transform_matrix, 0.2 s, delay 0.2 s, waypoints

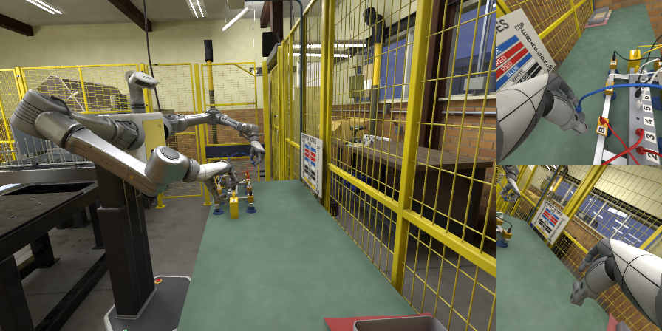R 580 -475 1112, 37 31 -88, 67 56 48, 12, tips 16 31 122, 18 71 123, 7 47 80, -11 44 71. L 592 292 1030, -26 -13 -96, -73 67 11, 1, tips 18 -38 122, 19 -63 123, 7 -48 68, -11 -47 60. Base. Camera 725 -1212 1369, -11 97 -22, 99 10 -4
right matrix: -0.641 0.674 0.367 0.580 0.767 0.561 0.311 -0.475 0.003 0.481 -0.877 1.112; gripper: 0.012; thumb: 0.016 0.031 0.122; index: 0.018 0.071 0.123; middle: 0.007 0.047 0.080; ring: -0.011 0.044 0.071
left matrix: -0.630 -0.733 -0.258 0.592 -0.728 0.673 -0.131 0.292 0.269 0.105 -0.957 1.030; gripper: 0.001; thumb: 0.018 -0.038 0.122; index: 0.019 -0.063 0.123; middle: 0.007 -0.048 0.068; ring: -0.011 -0.047 0.060
base: 0.000 0.000 0.000

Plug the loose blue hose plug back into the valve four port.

right matrix: -0.638 0.679 0.363 0.580 0.770 0.558 0.311 -0.474 0.009 0.478 -0.879 1.111; gripper: 0.013; index: 0.017 0.071 0.124; ring: -0.011 0.044 0.072
left matrix: -0.447 -0.848 -0.285 0.537 -0.769 0.527 -0.361 0.246 0.456 0.058 -0.888 1.040; gripper: 0.000; thumb: 0.018 -0.050 0.117; index: 0.021 -0.051 0.117
base: 0.000 0.000 0.001
